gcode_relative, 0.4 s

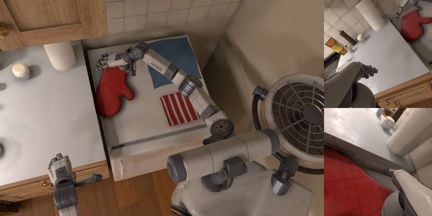R 598 -308 49, -1 1 -100, 92 38 0, 96, tips 13 -22 118, 25 134 107, 4 140 114, -16 136 106, -38 123 85. L 472 191 181, 0 0 -100, -82 57 0, 96, tips 15 12 123, 21 -106 124, 4 -106 125, -13 -107 122, -28 -104 102. Camera 228 232 1252, 7 -38 -92, -86 -48 14

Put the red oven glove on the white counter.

T1 G91 G1 X0.0 Y-0.2 Z-12.0 A-0.7 B0.0 C-0.5 S96.0
